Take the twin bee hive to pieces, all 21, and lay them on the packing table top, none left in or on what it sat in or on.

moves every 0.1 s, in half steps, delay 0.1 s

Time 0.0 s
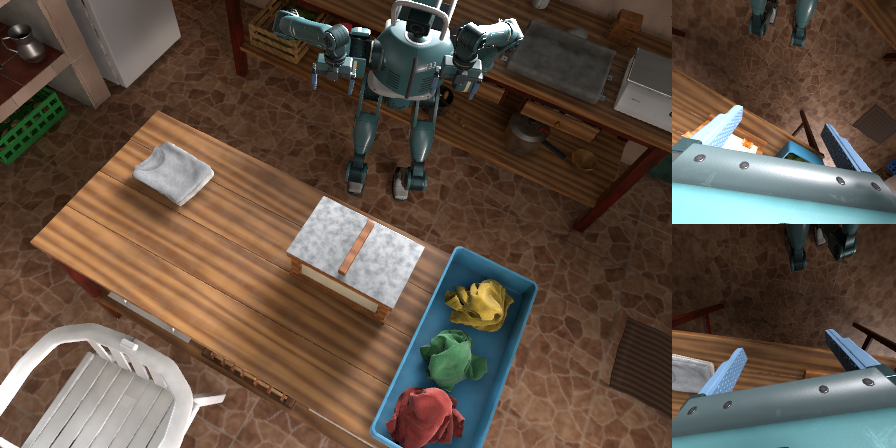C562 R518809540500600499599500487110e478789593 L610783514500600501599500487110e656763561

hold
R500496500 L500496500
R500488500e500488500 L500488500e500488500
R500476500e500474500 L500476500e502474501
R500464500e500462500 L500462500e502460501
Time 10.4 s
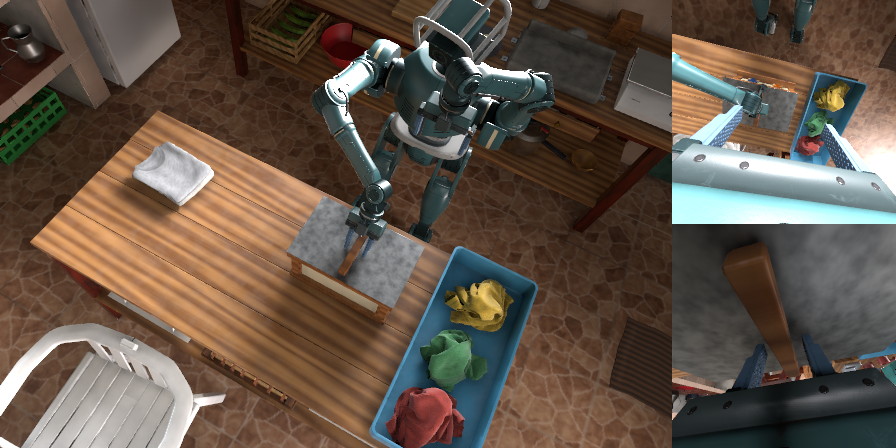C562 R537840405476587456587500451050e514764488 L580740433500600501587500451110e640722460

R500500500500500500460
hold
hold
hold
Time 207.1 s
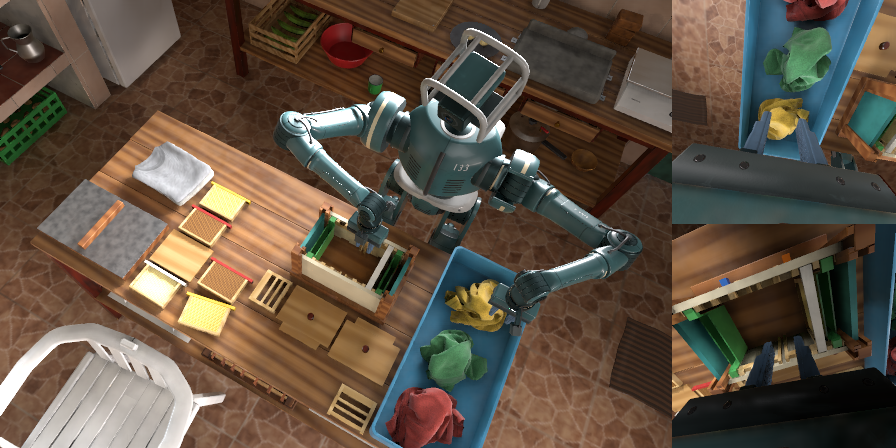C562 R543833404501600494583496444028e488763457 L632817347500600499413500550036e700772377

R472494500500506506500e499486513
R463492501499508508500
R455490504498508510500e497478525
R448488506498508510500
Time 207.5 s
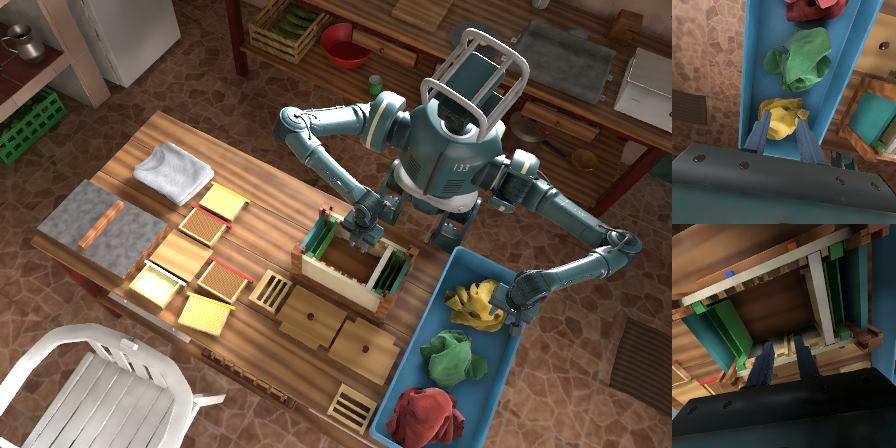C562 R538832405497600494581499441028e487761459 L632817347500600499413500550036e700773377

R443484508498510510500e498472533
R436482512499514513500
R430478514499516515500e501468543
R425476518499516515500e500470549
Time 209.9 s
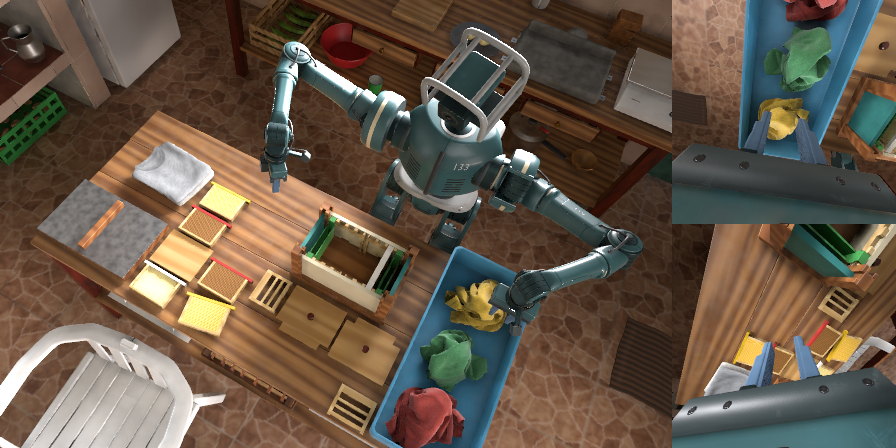C562 R474821449493599487524489404028e487770530 L632817347500600499413500550036e700772377

R533530481492488482500e486560492
R536526473493484485500
R541522466495482485500
R544520463496480488500
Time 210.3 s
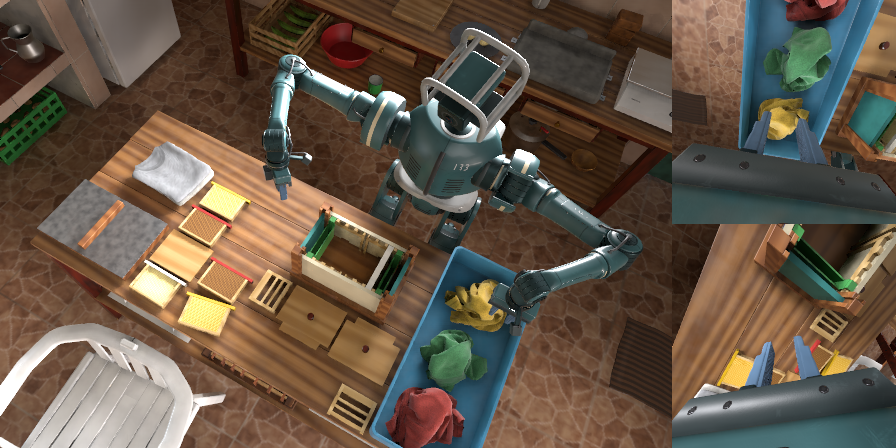C562 R482828444509598481532479408028e483784528 L632817347500600499413500550036e700772377

R545514461495478490500e481544461 Le499500502
R545510461497474492500e480532458
R545504460497472497500e480520452
R545502461499474497500e481512450
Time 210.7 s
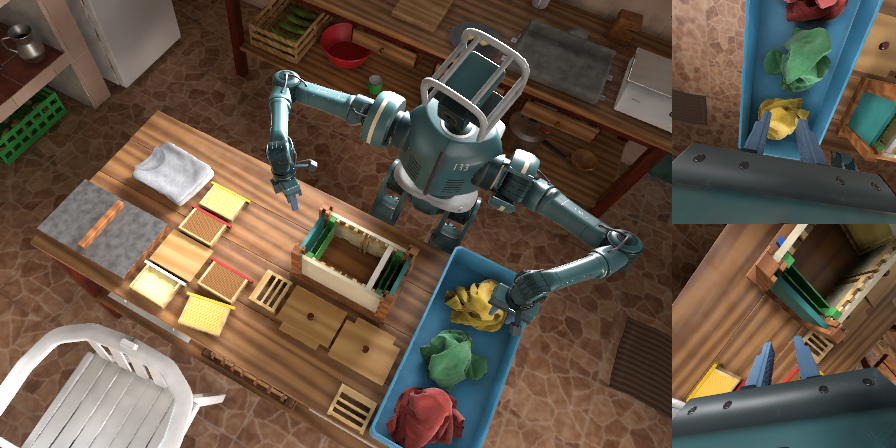C562 R491830436519596481546474415028e479792519 L632817347500600499413500550036e700772377

R541498464500474500500
R540496468501474503500e485500449
R537496471500474504500e488490453
R533492474502476507500e489482455
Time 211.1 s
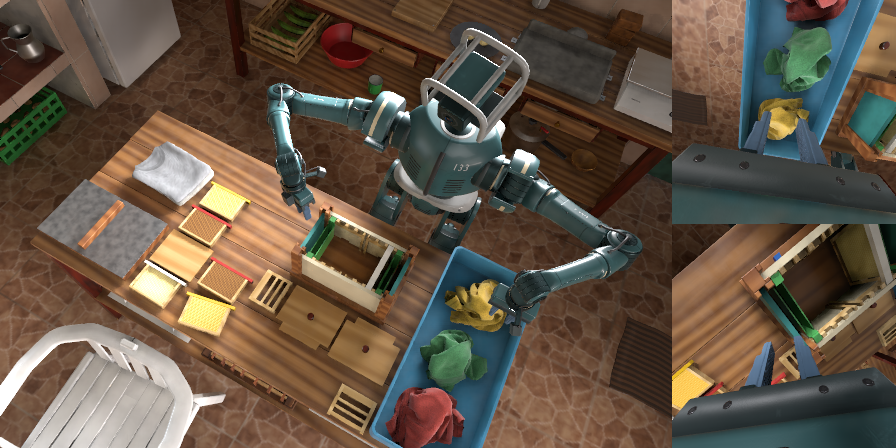C562 R500830429521597485561475425028e476792508 L632817346500600499413500550036e700772377

R529492479503478508500e492482454 Le499500502
R524492481503480510500e493478457
R519492484503480510500e495478462 Le500506500
R518490487505482510500e496476464
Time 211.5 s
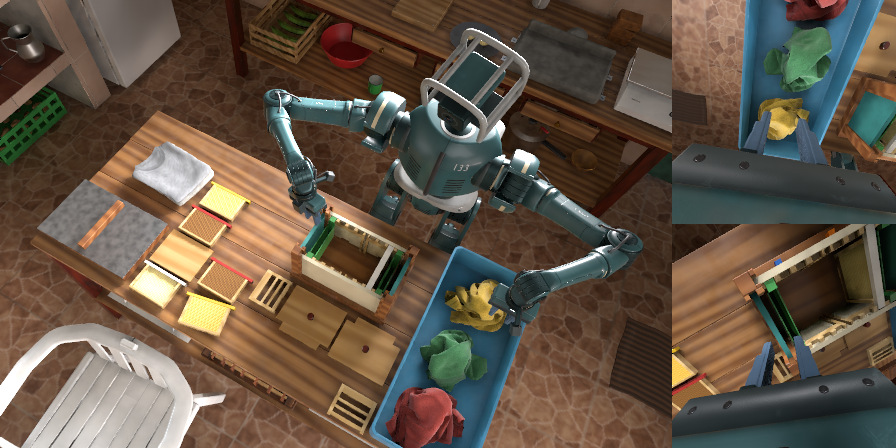C562 R506828424517598490574481435028e475788499 L632817347500600499413500550036e700772377

R514492490505484510500e500474468
R510490491504486512500e500470472
R507492494504488512500e502472473
R506492496505488510500
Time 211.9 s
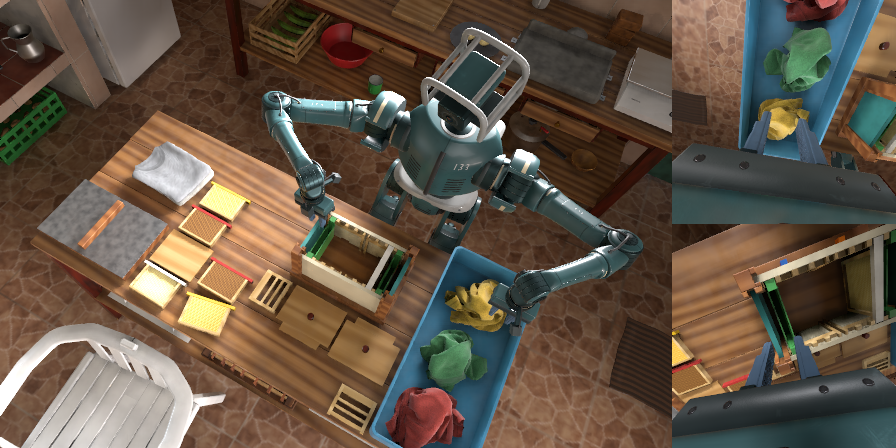C562 R508827423511599494581488443028e475783494 L632818347500600499413500550036e700772377

R503494497503490508500e505476482
R501494496503492508500
R501492498503494508500e503478486
R501494498502494507500
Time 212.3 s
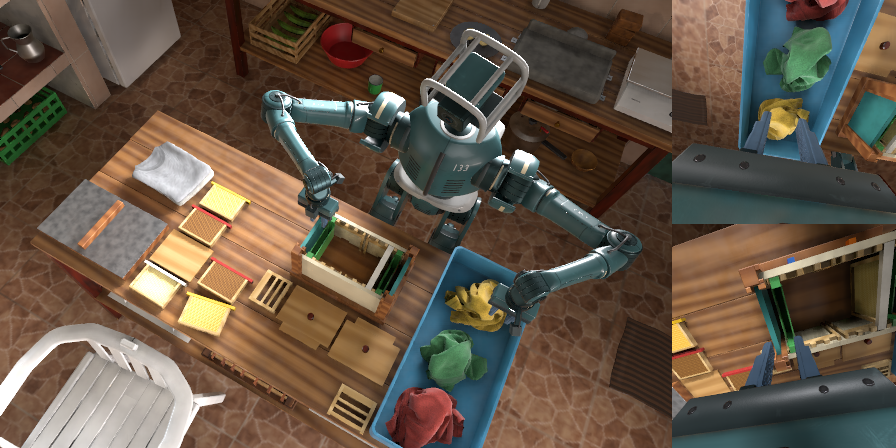C562 R509825422504600498586495449028e475779490 L632818347500600500413500550036e700773377

R498496499500496504500
R500500500501498503500
R501498498501500503500
Re503490499
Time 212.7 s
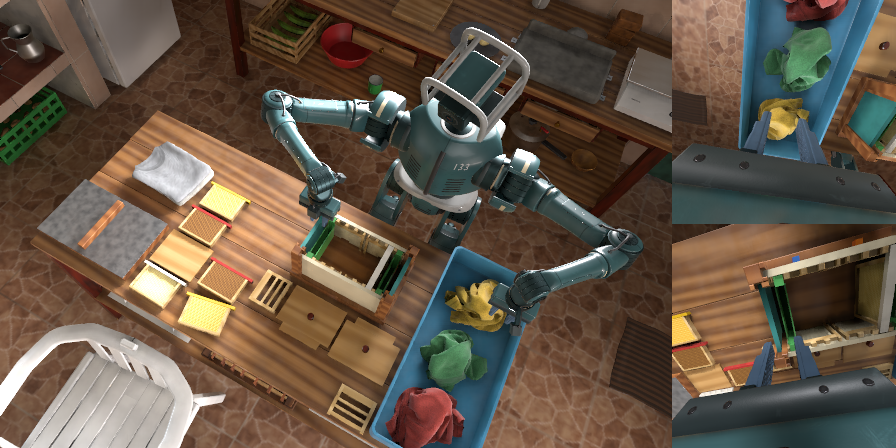C562 R509824421501600499587499451028e475777489 L632817347500600499413500550036e700772377

hold
hold
hold
R529506485500500500497
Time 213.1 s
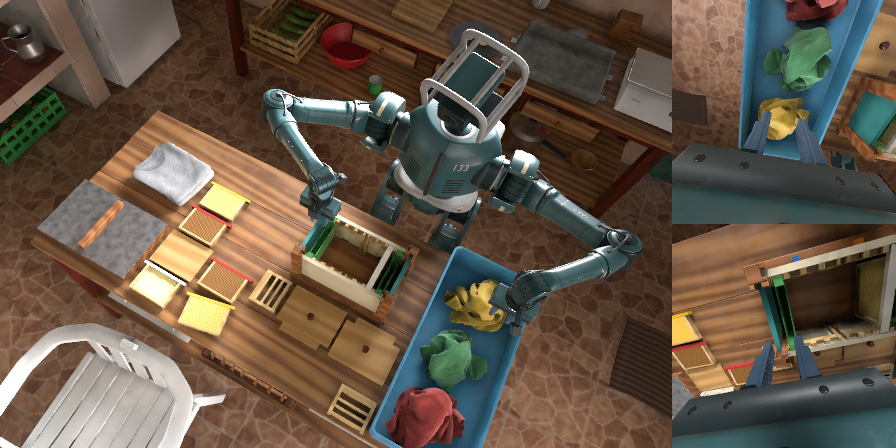C562 R509824421500600499587500451028e476775488 L632817347500600499413500550036e700773377

R558510471
R577512461
R580514460
R581514461
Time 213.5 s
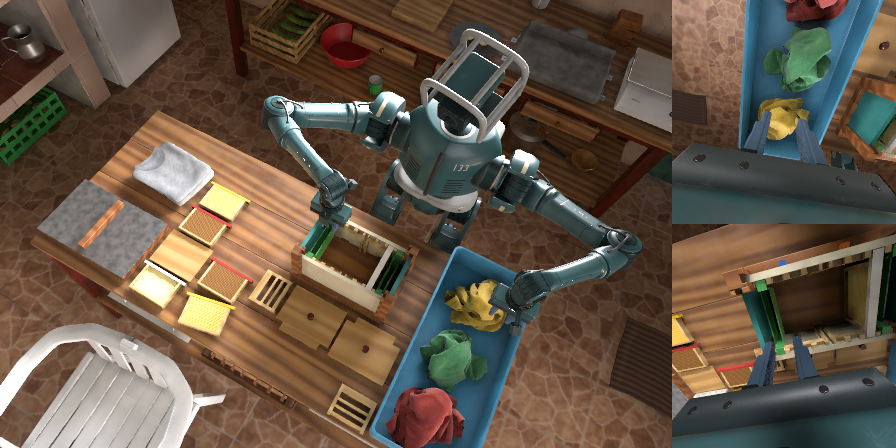C562 R518826416500600500587500451025e477774479 L632817346500600499413500550036e700772377

R582514459
R582516459e537488415
R582516459
R580514458
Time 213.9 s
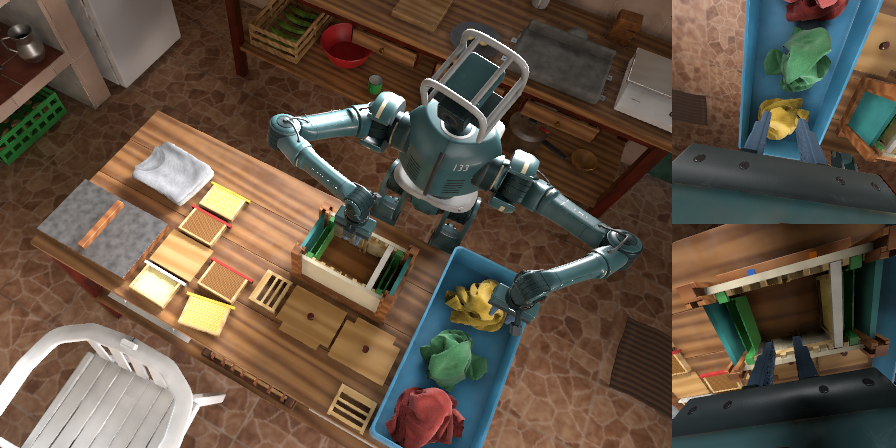C562 R537830407499600500587500451025e485772456 L632817346500600499413500550036e700772377

R580516460
R570522463
R560530467
R541540477
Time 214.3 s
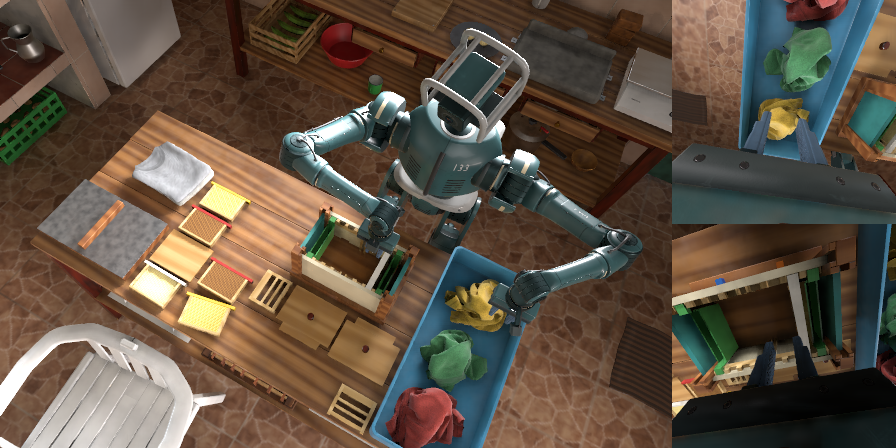C562 R552833399500600500587500451025e493772445 L632817347500600499413500550036e700772377

R521548491
R507546498e504516491
R500538500
R500528500500498500500
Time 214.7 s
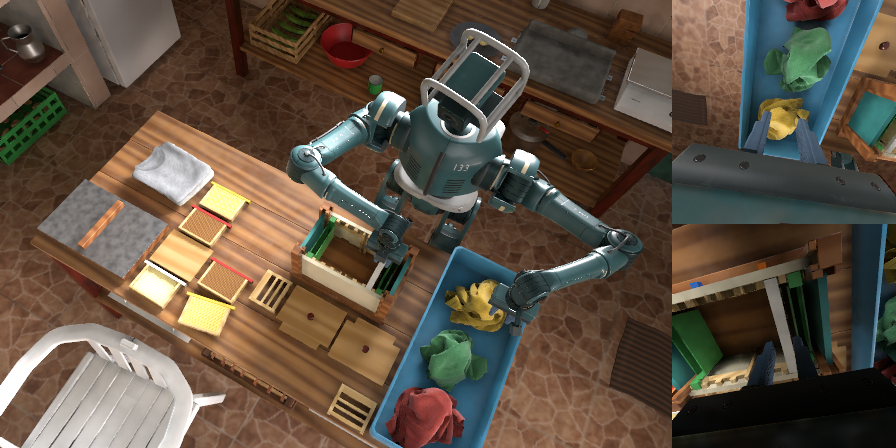C562 R557843396500600500587500451025e497777439 L632817347500600499413500550036e700772377

R500524500
R500514500
hold
hold
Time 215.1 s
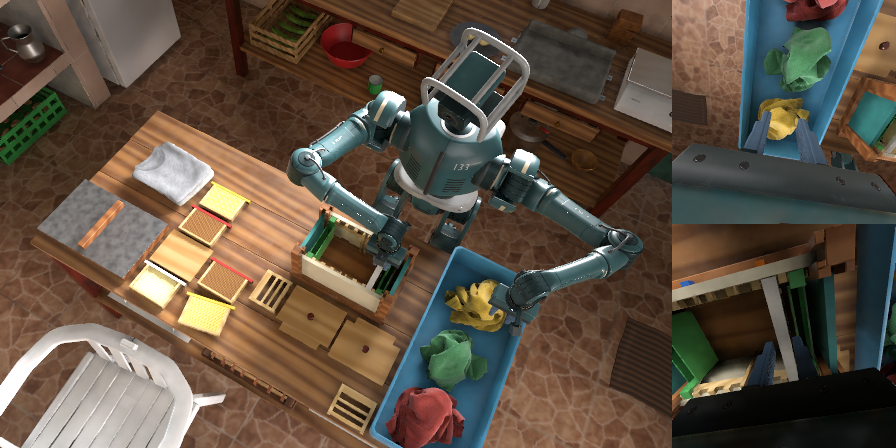C562 R557847396500600500588500452025e497779438 L632817347500600499413500550036e700772377

hold
R500502500
R500506500
R500510500498502499500
R500512500
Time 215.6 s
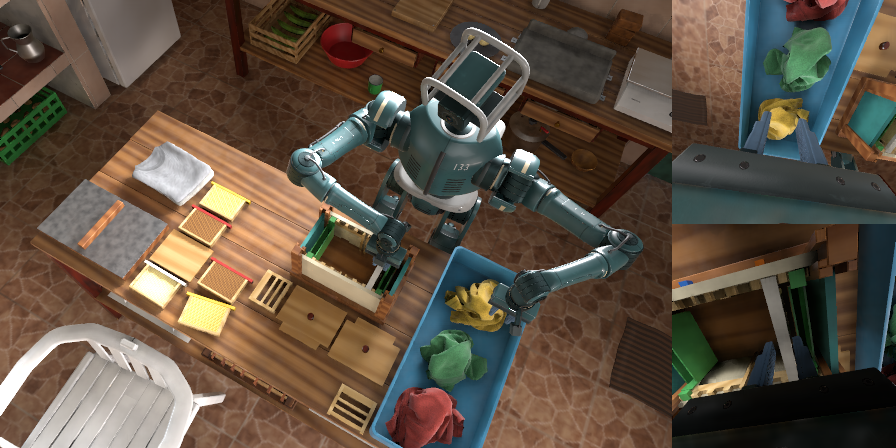C562 R557848396500600500588500452025e497779438 L632817347500600499413500550036e700772377

R499512502
R500512500
R500512500
R500512500
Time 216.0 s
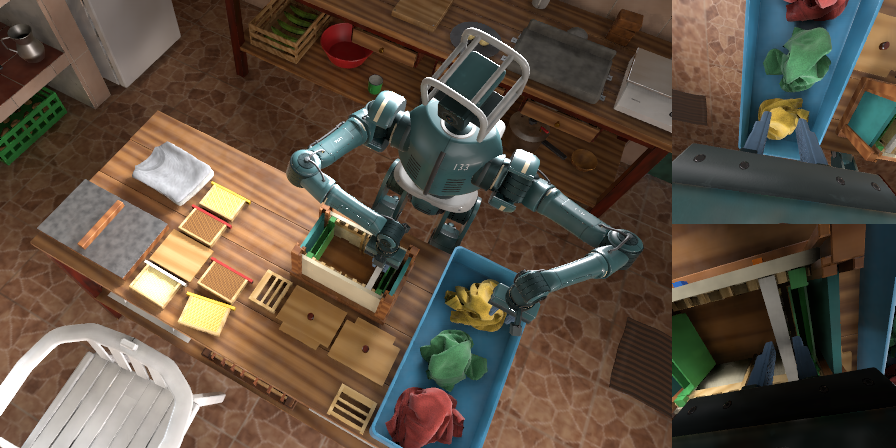C562 R557850396500600499587499451025e497780438 L632817347500600499413500550036e700772377

R500512500
R500512500
R500512500
R500512500
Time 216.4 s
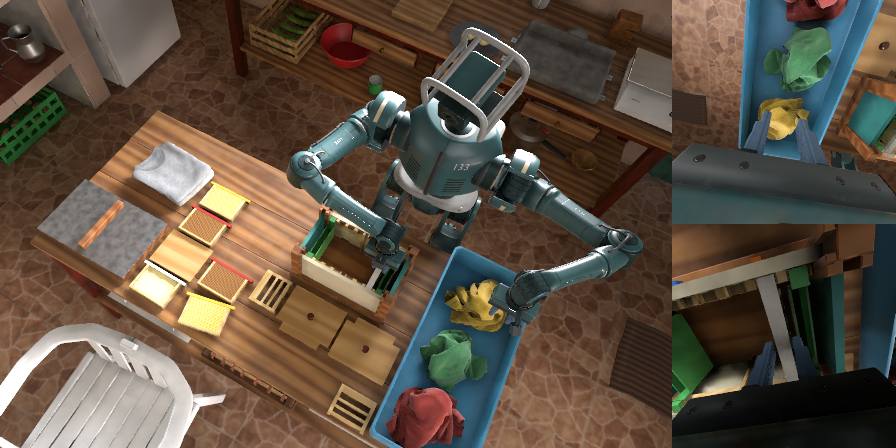C562 R557853396500600499587499451025e497782438 L632817347500600499413500550036e700772377

R500512500
R500508500
R500504500
hold
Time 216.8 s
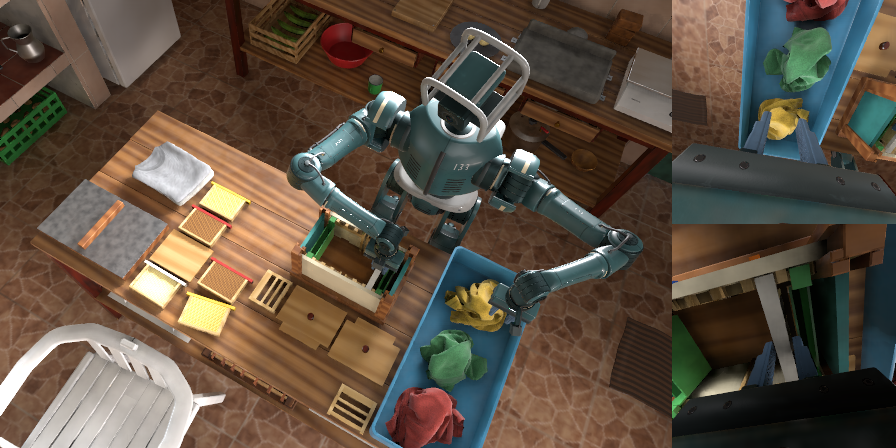C562 R557855396500600499587499451025e497783438 L632817347500600499413500550036e700772377

hold
hold
R500500500500500500474
hold
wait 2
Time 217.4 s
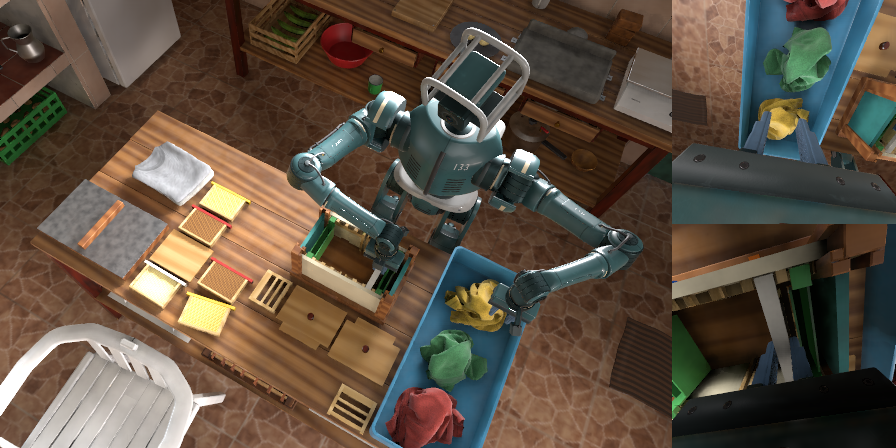C562 R557855396500600499587499451017e497783438 L632817347500600499413500550036e700772377

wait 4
R500492500
R499484502
R499470502
R499458502
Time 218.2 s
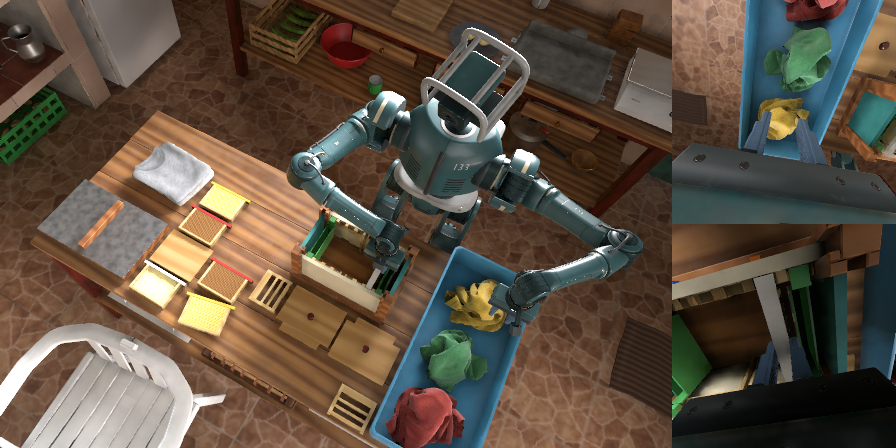C562 R557853396500600499587499451017e497782438 L632817347500600499413500550036e700772377

R499444502
R499434502
R500430500
R501430498
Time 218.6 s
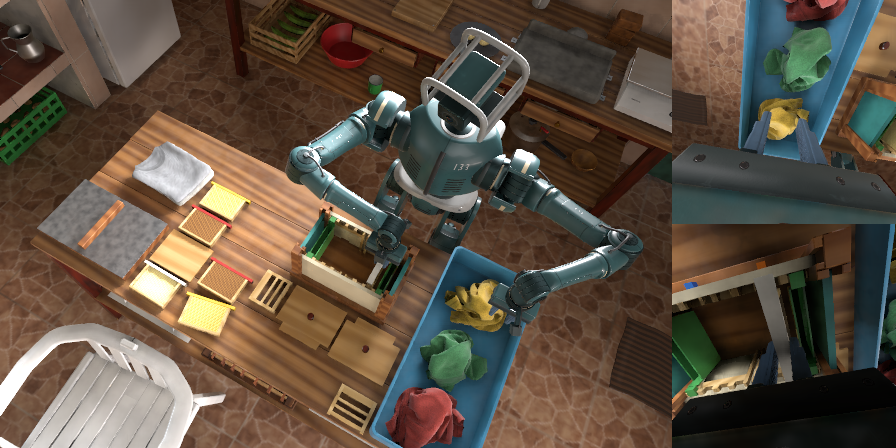C562 R557842397500600499587499451017e496777439 L632817347500600499413500550036e700772377

R501432498e506462507
R501432498
R500430500
R497434501
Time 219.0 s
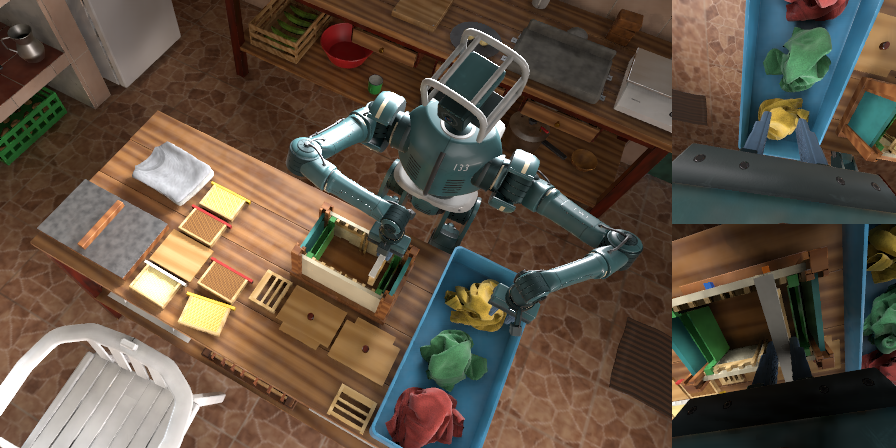C562 R557828396500600499587499451017e497769441 L632817347500600500413500550036e700772377

R481444505498502499500
R461458513496508499500
R436478521494512498500
R418492524494514498500e449504572
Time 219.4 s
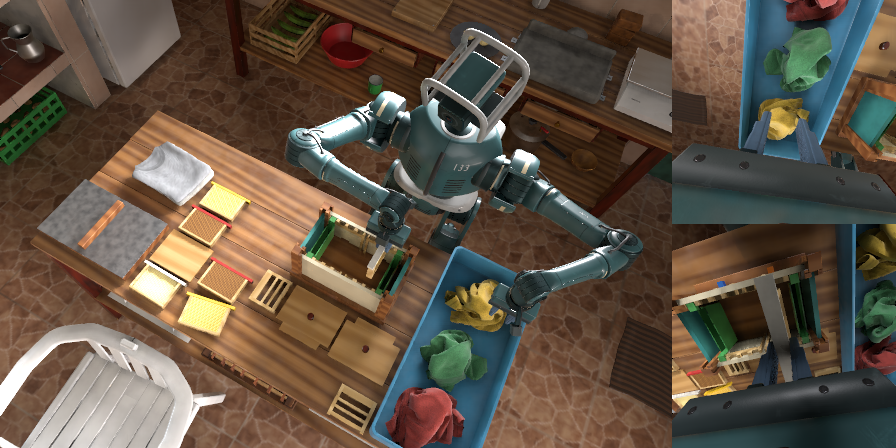C562 R553816398500600497586498449017e495765446 L632817346500600499413500550036e700772377

R411498526493516497500
R410496528492516499500
R408496529492516499500
R406498528492516499500
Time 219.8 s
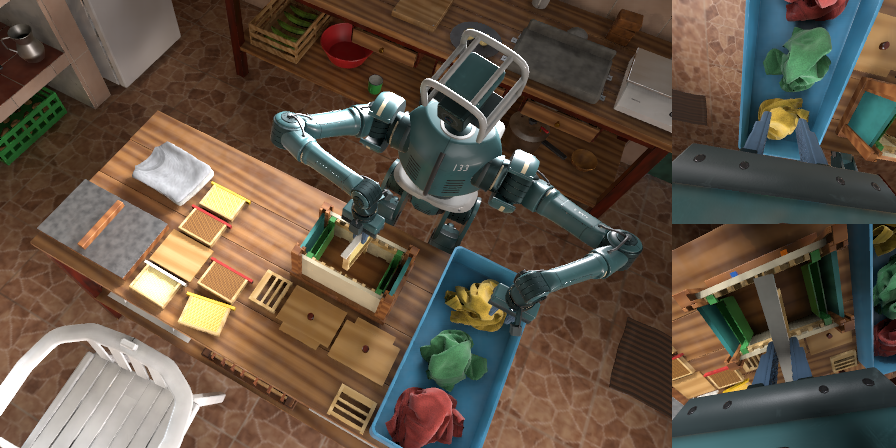C562 R536815403502600492580494440017e484767462 L632817347500600500413500550036e700772377

R405500530493516497500
R406500528493516497500e476520590
R406500526493516497500
R409498525492516499500
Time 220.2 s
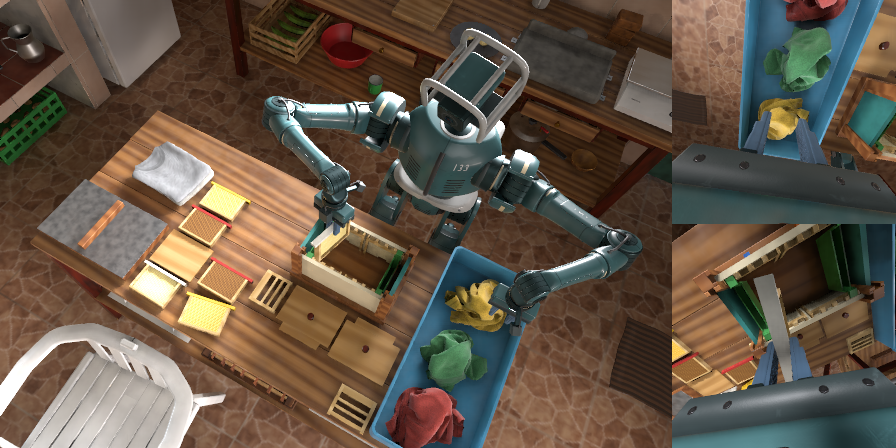C562 R516815410502599486572488432017e477772481 L632817347500600499413500550036e700773377

R409500525492516499500
R413500525492514499500
R445500515496510500500
R479500505
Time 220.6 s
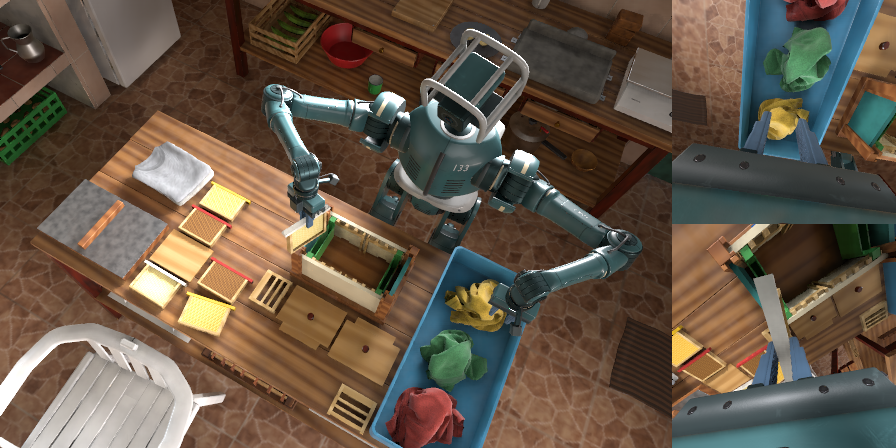C562 R497815415502598479564483425017e476777496 L632817347500600499413500550036e700773377

R498500499500500500500
R503500499
hold
hold
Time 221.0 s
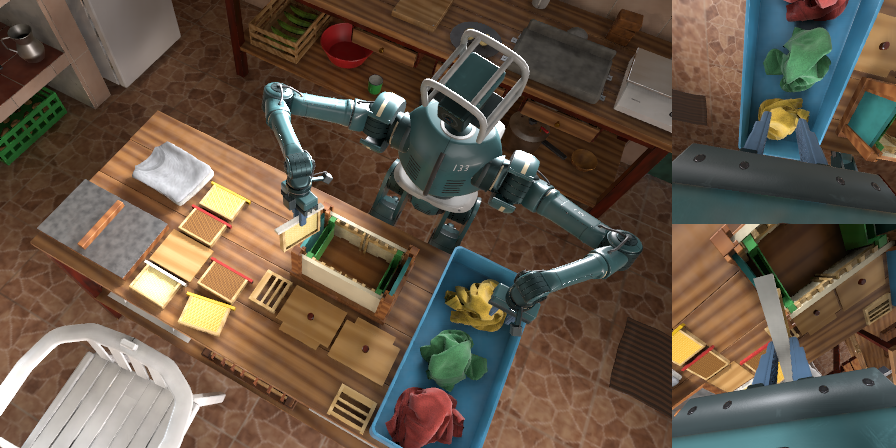C562 R494815416502598479563482424017e476778498 L632817346500600499413500550036e700773377

hold
R462498511496506499500
R420500523493514497500
R402506531489520496500e506516562
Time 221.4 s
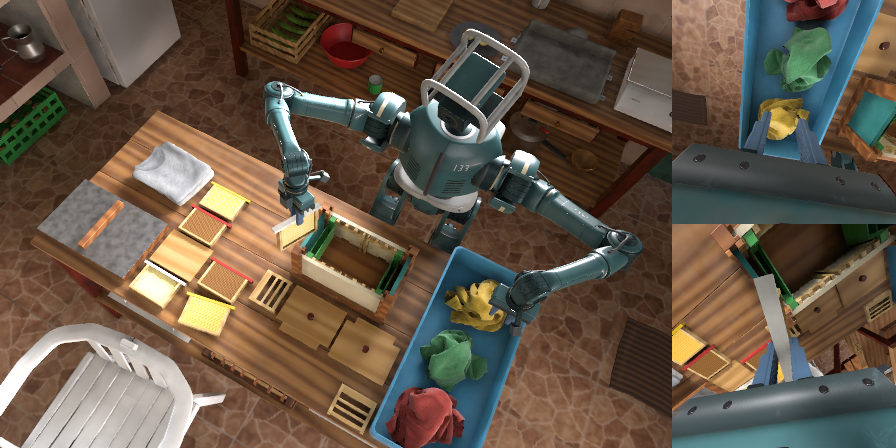C562 R490814417502597477561481423017e476779499 L632817346500600500413500550036e700773377

R410516528488524498500
R420526523486528497500
R433536517484530496500
R447542514484530496500
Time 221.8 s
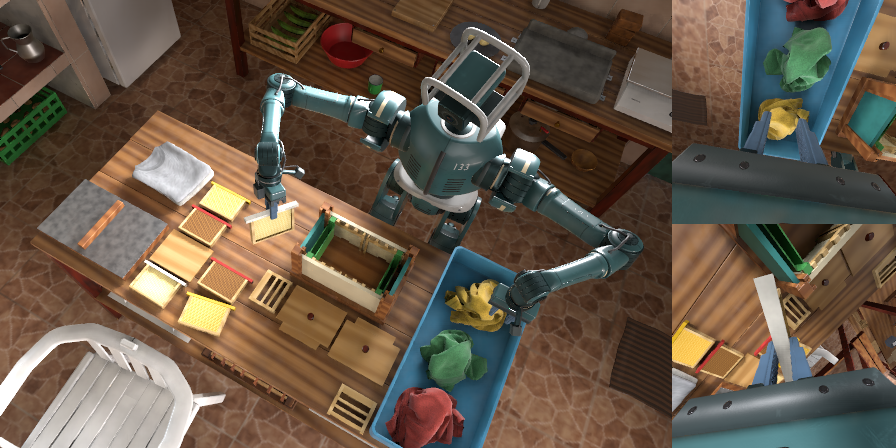C562 R472819423500595468545471416017e477782512 L632817346500600499413500550036e700772377

R462546511484530496500
R472548506484530496500
R475550503484530496500
R475550503482530495500
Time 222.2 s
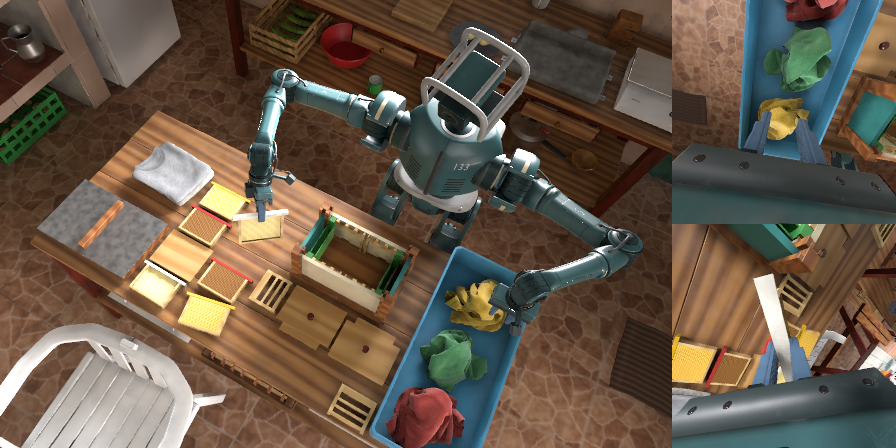C562 R464828424494591458526461412017e480786520 L632817347500600499413500550036e700772377

R475548503482530495500
R476548506484530496500
R476548506484530496500
R476548506484530496500
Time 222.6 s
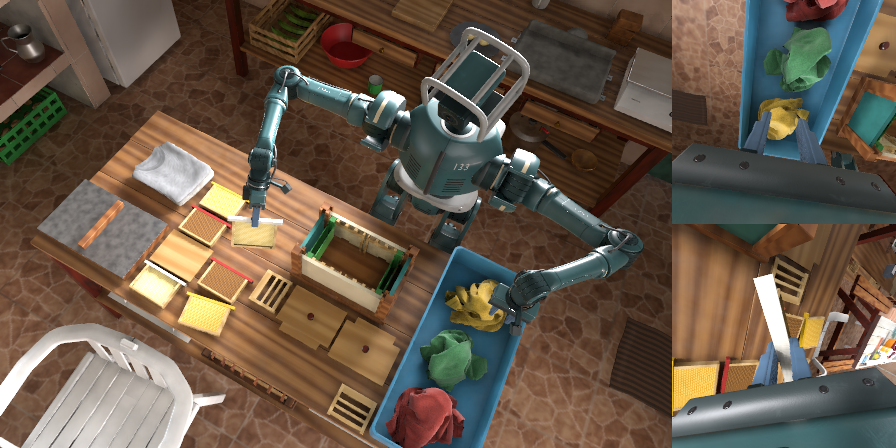C562 R459839425487585450505450414017e482788526 L632817347500600499413500550036e700772377

R474548505482532495500
R474548507483532494500
R475550510485530494500
R473548509484530496500
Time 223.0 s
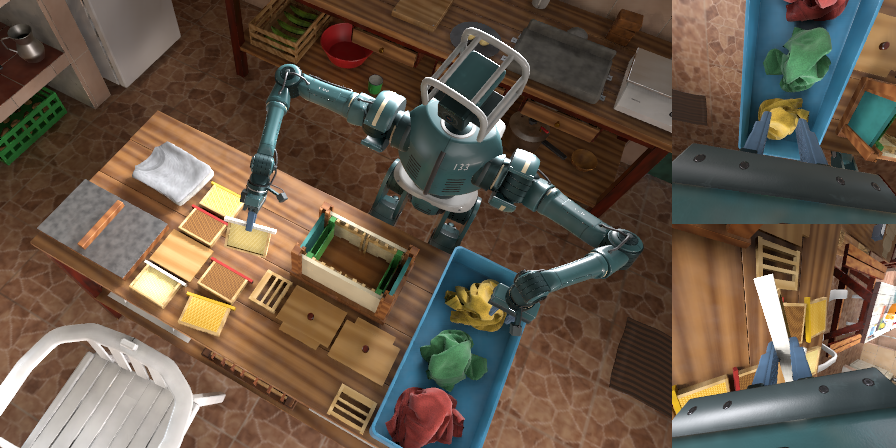C562 R454849427478580444484440422017e484789528 L632817347500600499413500550036e700772377

R474548507484530496500
R478552502484526496500
R480556497488520498500
R486556492493512497500
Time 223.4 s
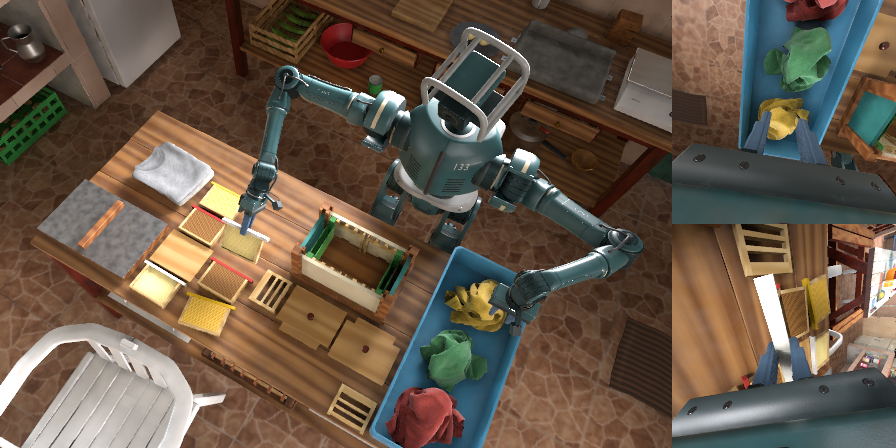C562 R449860428468574441468433433017e483790528 L632817347500600499413500550036e700772377

R489548489498506499500
R493538491
R495530492
R495518496
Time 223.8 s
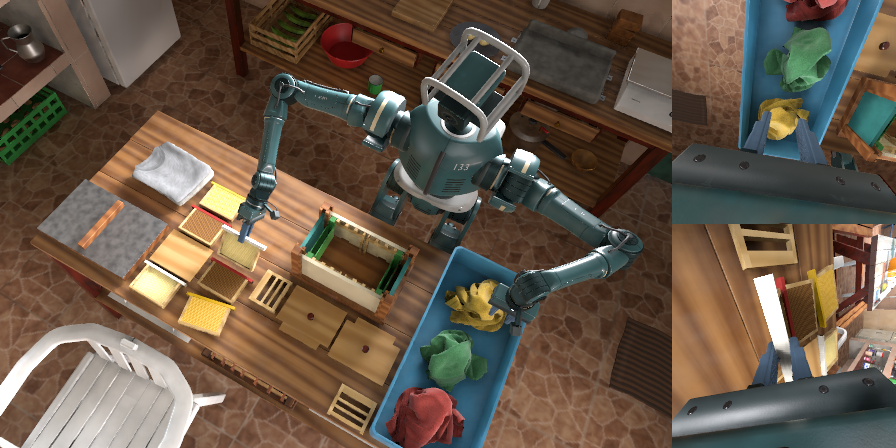C562 R446870425466573441465432436017e480792521 L632817347500600499413500550036e700772377

hold
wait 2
R500500500
R500504500
R502508501
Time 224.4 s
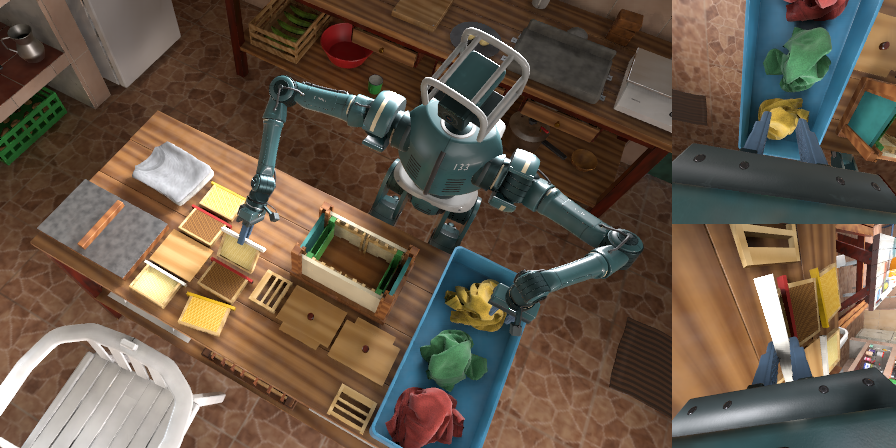C562 R446871425466573441465432436017e480792520 L632817347500600499413500550036e700772377

R503510499498502499500
R501508498
R500508500
hold
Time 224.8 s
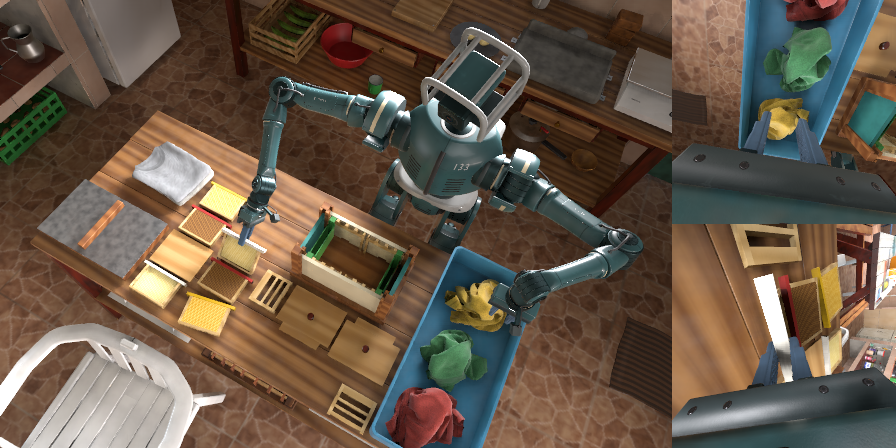C562 R446873425466573440464431437017e480792520 L632817347500600499413500550036e700772377

R500500500
hold
hold
hold
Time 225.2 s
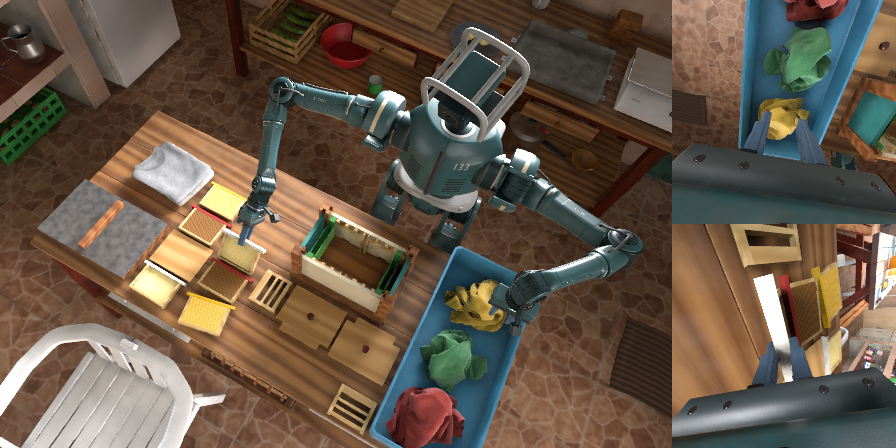C562 R446873425466573440464431437017e480792519 L632817347500600499413500550036e700772377

hold
hold
R500500500500500500533
hold
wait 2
